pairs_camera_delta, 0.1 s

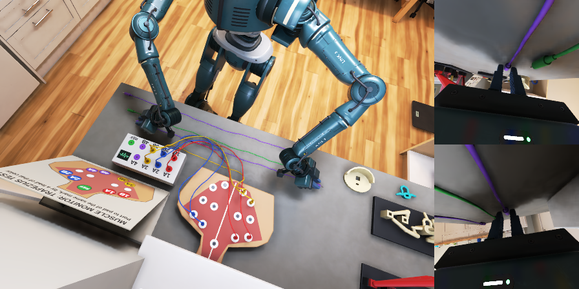R -326 -100 929, -76 0 65, -33 86 -39, 16. L 396 156 870, 68 51 53, 33 -86 39, 16. Base. Camera 1632, 6 -39 -92

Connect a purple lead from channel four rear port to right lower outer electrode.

R: position x=-1 y=+3 z=+5 rotation rx=-0.1 ry=+0.0 rz=+0.0 | L: position x=-1 y=+2 z=+5 rotation rx=+0.0 ry=-0.1 rz=+0.1 | base forward=+0 left=+0 turn_left=+0.0
